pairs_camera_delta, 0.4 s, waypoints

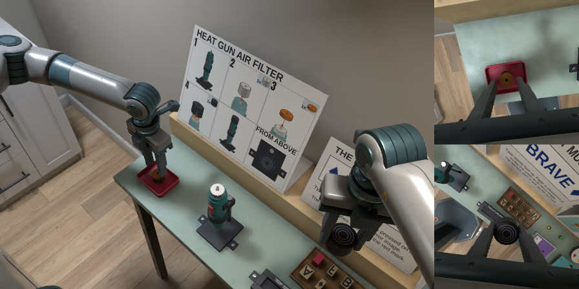R 232 178 687, 1 65 76, 98 17 -15, 51. L -177 65 1064, 0 65 76, 73 52 -44, 47. Camera 923, 0 -65 -76

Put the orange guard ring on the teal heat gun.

R: position x=+0 y=+0 z=+0 grip=-10 | L: position x=-1 y=+16 z=+20 rotation rx=+0.2 ry=+0.0 rz=-0.1
